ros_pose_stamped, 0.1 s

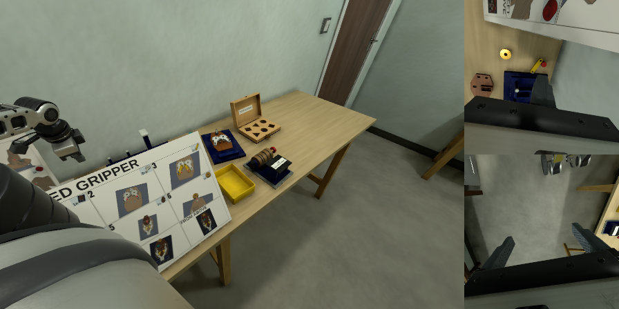R 302 -295 466, 0 0 -100, 0 100 0, 110. L 186 722 128, 8 28 -96, 29 91 30, 0. Base. Head 34 42. Camera 109 47 540, 62 42 -66, 57 -82 0
right_pose: {position: {x: 0.3023, y: -0.2951, z: 0.4661}, orientation: {x: 0.000, y: 1.000, z: 0.000, w: 0.000}}
right_gripper: {position: 0.1100}
left_pose: {position: {x: 0.1856, y: 0.7225, z: 0.1284}, orientation: {x: 0.151, y: 0.977, z: 0.148, w: 0.020}}
left_gripper: {position: 0.0000}
base: {forward: 0.0000, left: 0.0000, turn_left: 0.000}
head: {pan: 0.601, tilt: 0.726}

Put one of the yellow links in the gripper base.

right_pose: {position: {x: 0.3022, y: -0.2952, z: 0.4661}, orientation: {x: 0.000, y: 1.000, z: 0.000, w: 0.000}}
left_pose: {position: {x: 0.1871, y: 0.7238, z: 0.1288}, orientation: {x: 0.128, y: 0.981, z: 0.146, w: 0.016}}
base: {forward: 0.0001, left: -0.0001, turn_left: 0.000}
head: {pan: 0.601, tilt: 0.724}
